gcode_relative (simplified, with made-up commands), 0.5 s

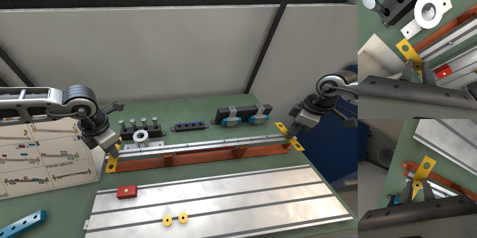R 387 -461 110, 0 0 -100, -64 77 0, 25. L 388 179 111, 0 0 -100, -74 -68 0, 23. Base. Head -7 46. Camera 120 -10 516, 69 -8 -72, -12 -99 0

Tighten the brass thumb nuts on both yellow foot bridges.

T1 G91 G1 X0.0 Y0.0 Z0.0 A0.0 B0.0 C0.0 S39.7
T2 G91 G1 X0.0 Y0.0 Z0.0 A0.0 B0.0 C0.0 S38.2
